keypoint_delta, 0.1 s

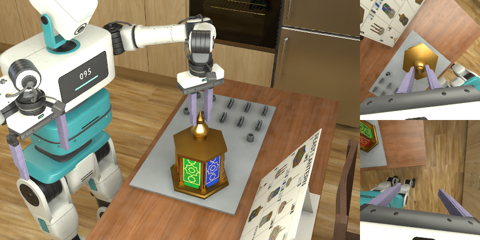R -360 829 917, 0 100 0, -57 0 -82, 128. L 54 863 1133, 1 100 -1, -90 0 -44, 36. Base. Camera 1997, -1 61 79, 100 1 0

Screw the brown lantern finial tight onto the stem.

R500500500 L500500500504500502496500498 B500500500
